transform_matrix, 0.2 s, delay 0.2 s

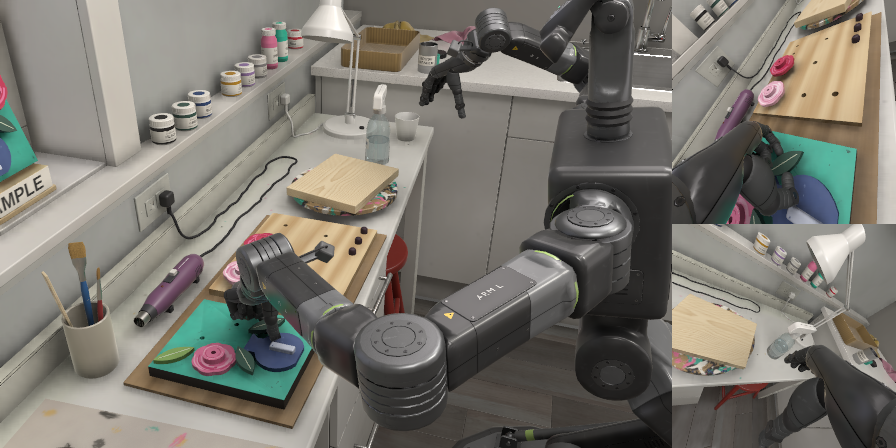R 390 -447 984, 0 1 -100, 88 -48 0, 96, tips 15 -12 123, 21 106 124, 4 106 125, -13 107 122, -28 104 102. L 534 240 795, -9 0 -100, -74 67 7, 16, tips 17 -25 107, 18 -67 107, 6 -45 62, -10 -42 56, -22 -42 51. Base. Camera 129 1005 1500, 30 -81 -50, -94 -34 1
right matrix: 0.477 0.879 -0.002 0.390 0.879 -0.477 0.006 -0.447 0.004 -0.004 -1.000 0.984; gripper: 0.096; thumb: 0.015 -0.012 0.123; index: 0.021 0.106 0.124; middle: 0.004 0.106 0.125; ring: -0.013 0.107 0.122; little: -0.028 0.104 0.102
left matrix: -0.667 -0.740 -0.087 0.534 -0.743 0.669 0.004 0.240 0.055 0.067 -0.996 0.795; gripper: 0.016; thumb: 0.017 -0.025 0.107; index: 0.018 -0.067 0.107; middle: 0.006 -0.045 0.062; ring: -0.010 -0.042 0.056; little: -0.022 -0.042 0.051
base: 0.000 0.000 0.000

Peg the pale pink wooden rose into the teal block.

right matrix: 0.477 0.879 -0.002 0.390 0.879 -0.477 0.006 -0.447 0.004 -0.005 -1.000 0.984
left matrix: -0.654 -0.752 -0.086 0.536 -0.755 0.656 0.003 0.237 0.054 0.067 -0.996 0.820; gripper: 0.021; thumb: 0.016 -0.023 0.107; index: 0.017 -0.071 0.107; middle: 0.006 -0.044 0.071; ring: -0.010 -0.041 0.064; little: -0.021 -0.040 0.056
